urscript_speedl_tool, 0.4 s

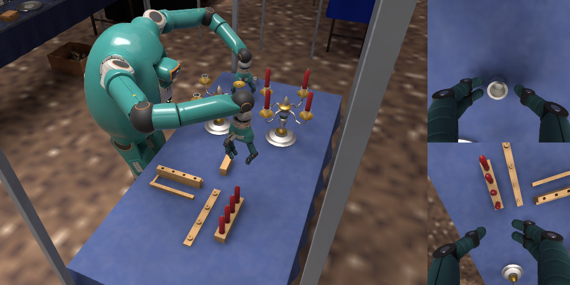R 80 871 915, 0 100 0, -79 0 61, 43, tips 0 -31 145, 12 30 147, -12 30 146. L 139 1089 1620, 0 100 0, 99 0 -14, 52, tips 0 35 145, 12 -33 147, -12 -34 146. Base. Camera 1883, -1 66 75, 100 2 0

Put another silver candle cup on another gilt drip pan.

speedl(in_tool([0.000, 0.000, 0.000, 0.00, 0.00, 0.00]), a=5) # right
rq_move(166) # right
set_thumb([0.000, 0.000, 0.000]) # right
set_index([0.000, 0.000, 0.000]) # right
set_middle([0.000, 0.000, 0.000]) # right
speedl(in_tool([-0.001, -0.001, 0.008, 0.00, 0.00, 0.00]), a=5) # left
rq_move(153) # left
set_thumb([0.000, -0.005, 0.000]) # left
set_index([0.000, 0.007, 0.000]) # left
set_middle([0.000, 0.005, 0.000]) # left
set_base([0.000, 0.000, 0.000])
